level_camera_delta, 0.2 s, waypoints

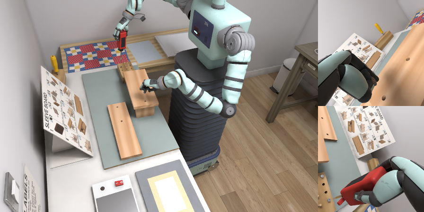R -181 734 1283, -10 99 5, -69 -3 -72, 34, tips 19 13 104, 15 61 105, 2 59 105. L -30 837 943, -32 94 14, 93 33 -13, 0, tips 18 -37 68, 14 -40 104, 5 -37 62. Base. Camera 1867, 3 70 71, 100 -5 0

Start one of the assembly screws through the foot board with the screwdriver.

R500499500499500499485t501550474i502467485m502481492 L500500500t500500500i500501500m500500500 B500500500
